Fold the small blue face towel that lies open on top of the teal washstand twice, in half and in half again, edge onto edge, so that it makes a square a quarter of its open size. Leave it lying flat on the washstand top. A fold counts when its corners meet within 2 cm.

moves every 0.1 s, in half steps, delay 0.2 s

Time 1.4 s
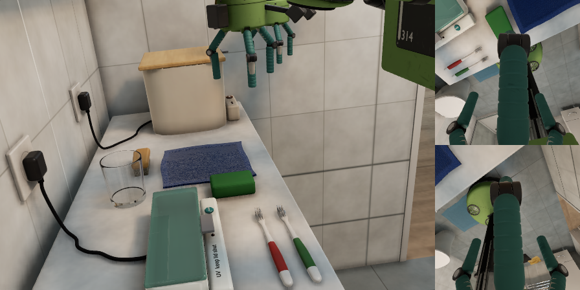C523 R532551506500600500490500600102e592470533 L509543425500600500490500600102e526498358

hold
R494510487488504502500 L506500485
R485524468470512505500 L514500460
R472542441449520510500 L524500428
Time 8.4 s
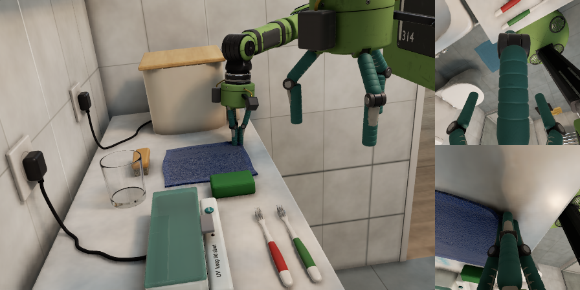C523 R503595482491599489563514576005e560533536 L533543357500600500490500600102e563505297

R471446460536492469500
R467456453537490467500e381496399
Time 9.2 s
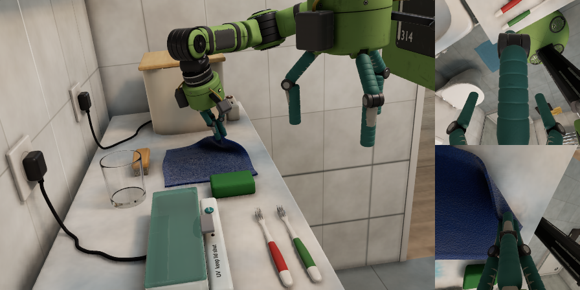C523 R493584467522595524548468582005e528533508 L533543357500600500490500600102e563505297

R464504428524460484500e451454362
R474506430523460485500e465462366
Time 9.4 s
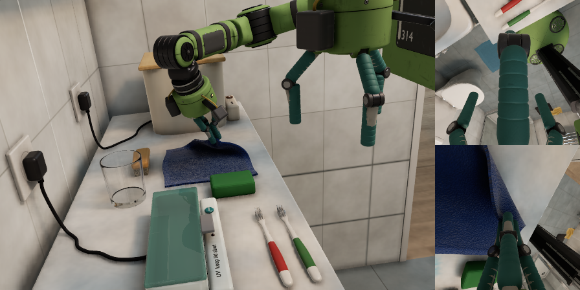C523 R489583461525591533537459584005e522529498 L533543357500600500490500600102e563505297

R487504430522458489500e479468380
R499504433521456495500e489474397
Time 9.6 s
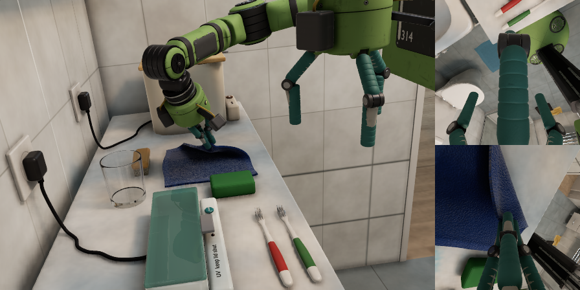C523 R486584455526587542525452584005e517525487 L533543357500600500490500600102e563505297

R506504436520456504500e495470414
R511506440518456509500e499464426
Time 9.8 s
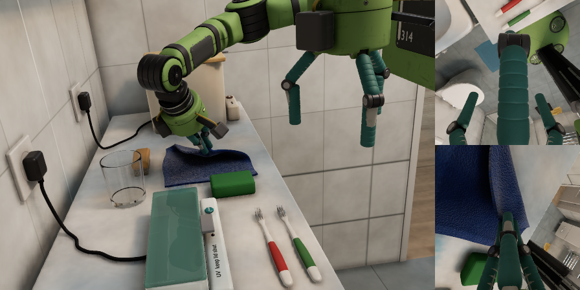C523 R485584449523583550514446583005e515522476 L533543357500600500490500600102e563505297

R518508445516456515500e501462442
R524506449513456516500e502470456
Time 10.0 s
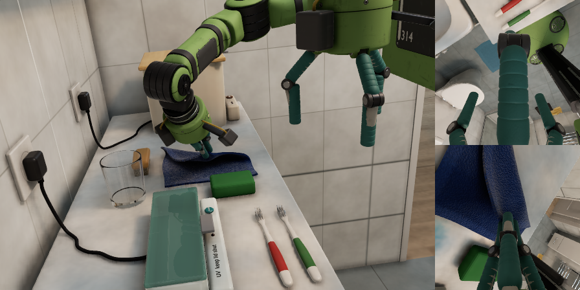C523 R486585444516580557504441581005e514520469 L533543357500600500490500600102e563505297

R539506455512456520500e502480468
R551506462511456522500e503482477
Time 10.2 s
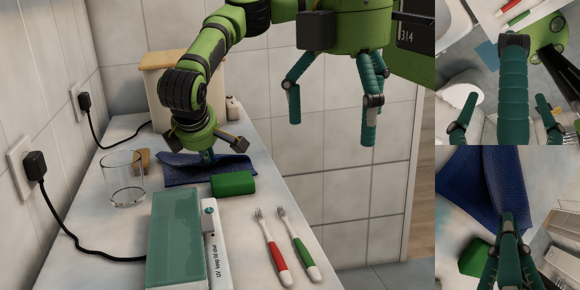C523 R487585440505578562497438578005e514517463 L533543357500600500490500600102e563505297

R561508477508458524500
R563510493503462525500
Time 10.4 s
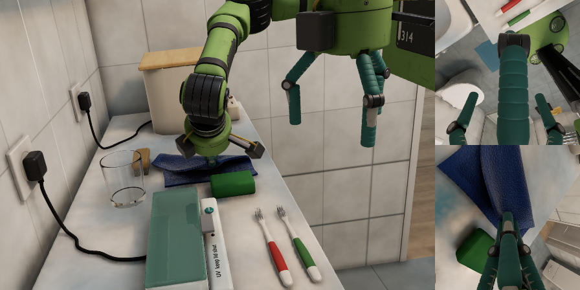C523 R490586436493576565491435575005e514515460 L533543357500600500490500600102e563505297

R557510508499468523500
R548510515497476518500
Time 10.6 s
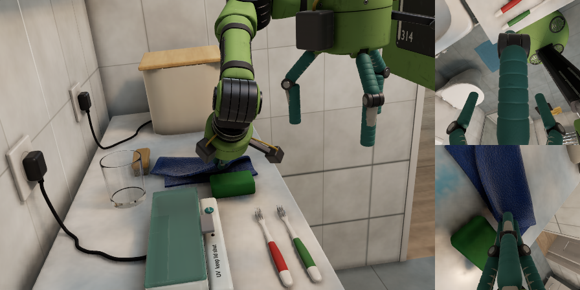C523 R495586434480573565487432572005e515513459 L533543357500600500490500600102e563505297

R535506516497482514500
R525504514496488509500
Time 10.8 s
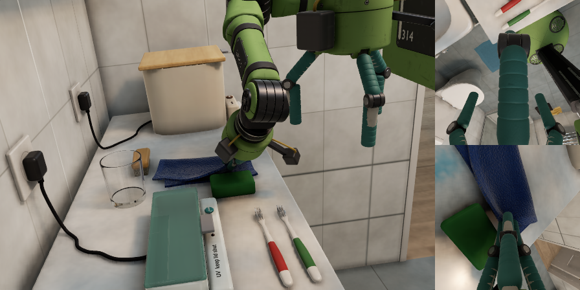C523 R500587434469572562485432571005e514512460 L533543357500600500490500600102e563505297

R514502508
R507502505
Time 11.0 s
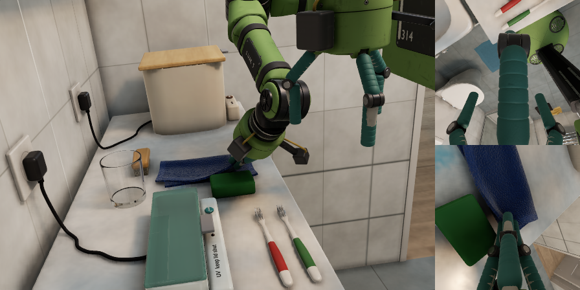C523 R502588436463571560484432571005e514512461 L533543357500600500490500600102e563505297

hold
hold
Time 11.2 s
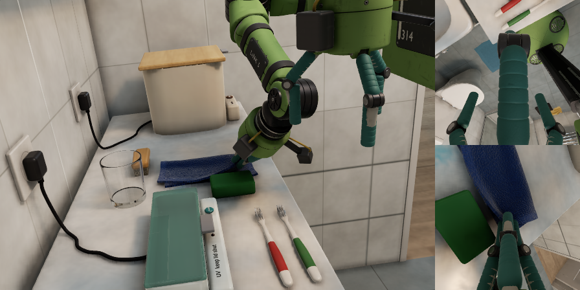C523 R504588436461571558484432572005e514512462 L533543357500600500490500600102e563505297

hold
R510500502500496500500
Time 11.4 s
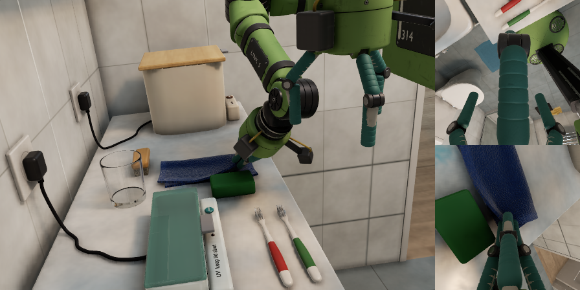C523 R504588437461571558484432572005e514512462 L533543357500600500490500600102e563505297

R518502503499494502500
R523506507498494506500
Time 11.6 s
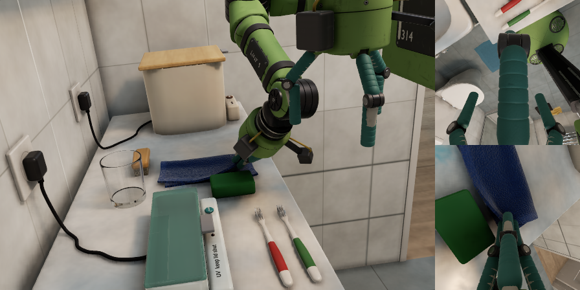C523 R504588437461571559484432572005e514512462 L533543357500600500490500600102e563505297

R522512511497494507500
R515514512
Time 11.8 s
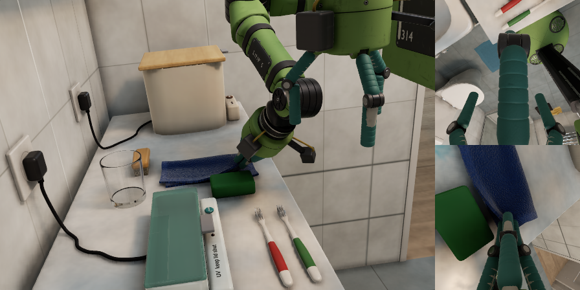C523 R505588437459571558483432571005e514512463 L533543357500600500490500600102e563505297

R508514512497496503500
R503510508
